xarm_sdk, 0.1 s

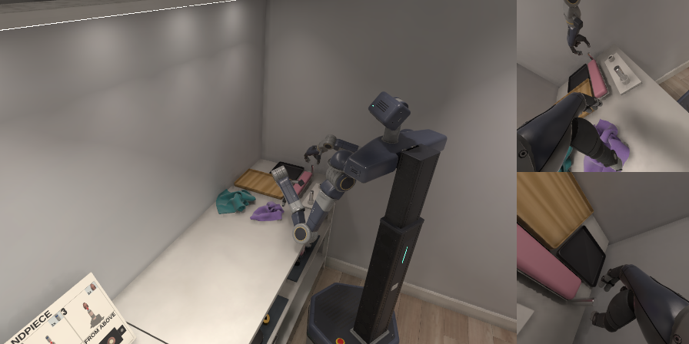R 636 -166 126, 16 -37 -92, 91 41 0, 46, tips 15 16 124, 24 77 125, 6 77 125, -10 40 66, -21 39 60. L 406 223 124, 0 0 -100, -57 82 0, 96, tips 15 12 123, 21 -106 124, 4 -106 125, -13 -107 122, -28 -104 102. Base. Camera -753 1221 1179, 71 -49 -51, -56 -83 2
right.set_servo_cartesian([635.5, -166.0, 125.7, -179.8, 23.6, 114.1])
right.set_gripper_position(407)
right.move_thumb(15.0, 16.3, 124.1)
right.move_index(23.9, 77.3, 125.2)
right.move_middle(6.2, 77.4, 125.4)
right.move_ring(-10.2, 40.2, 66.2)
right.move_little(-20.9, 38.6, 59.8)
left.set_servo_cartesian([405.6, 223.5, 124.0, 179.9, 0.3, -145.4])
left.set_gripper_position(850)
left.move_thumb(15.0, 12.0, 123.1)
left.move_index(21.1, -105.7, 124.2)
left.move_middle(4.0, -106.2, 125.3)
left.move_ring(-12.5, -106.9, 121.5)
left.move_little(-28.1, -104.4, 102.2)
base.move(0.0, 0.0, 0.0)

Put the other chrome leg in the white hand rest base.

right.set_servo_cartesian([646.7, -177.6, 120.4, -180.2, 24.0, 114.4])
right.set_gripper_position(405)
right.move_thumb(15.3, 17.0, 124.1)
right.move_index(23.9, 77.2, 125.1)
right.move_middle(6.2, 76.7, 125.7)
right.move_ring(-10.3, 39.5, 66.1)
right.move_little(-20.8, 38.8, 59.1)
left.set_servo_cartesian([405.5, 223.4, 124.0, 179.9, 0.3, -145.4])
base.move(-0.1, 0.1, 0.0)
